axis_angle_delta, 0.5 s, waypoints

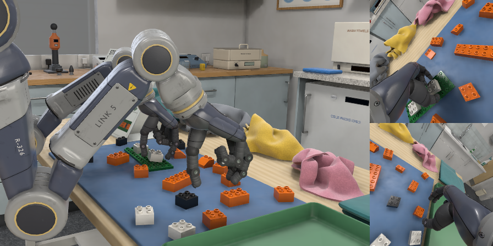R 431 -279 98, 0 0 -100, 99 -14 0, 52, tips 15 13 124, 24 80 125, 6 80 125, -10 40 66, -21 40 60. L 496 67 39, -18 6 -98, -95 24 19, 29, tips 15 -17 124, 15 -77 125, 6 -44 74, -10 -40 66, -21 -39 60. Base. Camera 44 -829 338, 50 84 -22, 86 -51 2

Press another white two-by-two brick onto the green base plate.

right position: 0.0 0.0 0.0; gripper: 5.2; thumb: 0.0 0.0 0.0; index: 0.0 0.0 0.0; middle: 0.0 -0.1 0.0; ring: 0.0 0.0 0.0; little: -0.1 0.0 0.0
left position: 0.0 0.0 0.0; rotation: -0.05 1.00 -0.03 0.3; gripper: 0.9; thumb: 0.0 -1.4 0.0; index: 0.0 1.3 0.0; middle: 0.0 0.0 -0.1; ring: 0.0 -0.1 0.0; little: 0.0 -0.1 0.0
base: 0.1 0.0 0.0
